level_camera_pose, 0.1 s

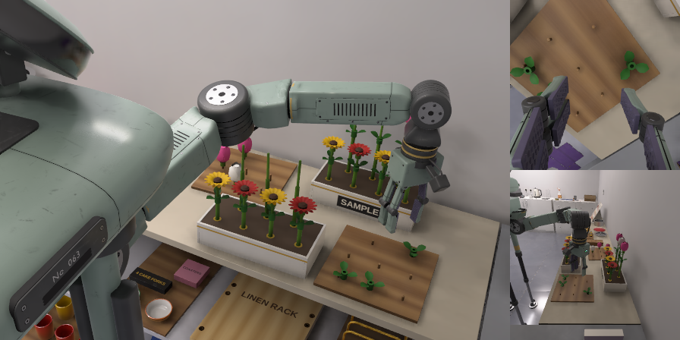R 319 665 858, -1 100 -1, 93 1 37, 54. Base. Camera 799, 2 55 83, 100 -4 0
R580666464499600499593501537054 B500500500

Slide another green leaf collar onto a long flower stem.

R590673469500600500596500529054
